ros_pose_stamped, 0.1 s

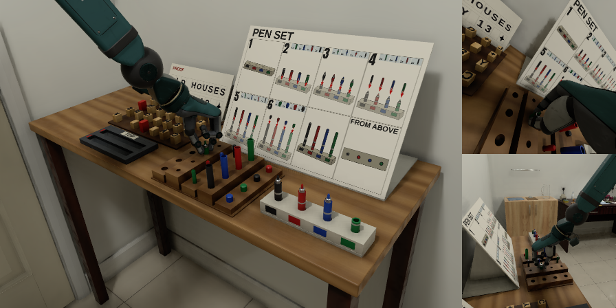R 615 22 853, 0 0 -100, 100 1 0, 0, tips 15 36 124, 16 58 125, 7 44 68. Camera 322 -692 1257, 39 78 -48, 88 -48 -7
pose: {position: {x: 0.6152, y: 0.0223, z: 0.8533}, orientation: {x: 0.703, y: 0.712, z: 0.000, w: 0.000}}
gripper: {position: 0.0002}
thumb: {thumb_x: 0.0152, thumb_y: 0.0358, thumb_z: 0.1243}
index: {index_x: 0.0157, index_y: 0.0585, index_z: 0.1254}
middle: {middle_x: 0.0065, middle_y: 0.0436, middle_z: 0.0680}

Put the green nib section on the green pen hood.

pose: {position: {x: 0.6153, y: 0.0223, z: 0.8622}, orientation: {x: 0.703, y: 0.711, z: -0.001, w: 0.001}}
thumb: {thumb_x: 0.0163, thumb_y: 0.0499, thumb_z: 0.1191}
index: {index_x: 0.0180, index_y: 0.0446, index_z: 0.1200}
middle: {middle_x: 0.0065, middle_y: 0.0436, middle_z: 0.0657}
